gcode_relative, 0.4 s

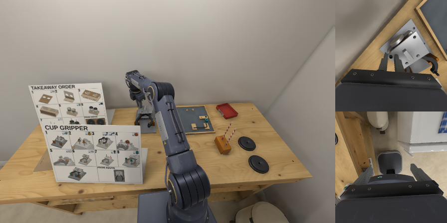R 373 -49 254, 0 0 -100, 0 -100 0, 110. L -146 766 82, 1 0 -100, 62 -78 1, 17. Base. Head 84 45. Camera -21 83 687, 8 70 -71, 99 -11 0

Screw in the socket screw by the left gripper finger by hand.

T2 G91 G1 X0.2 Y-0.1 Z-0.3 A0.1 B0.6 C45.6 S17.3
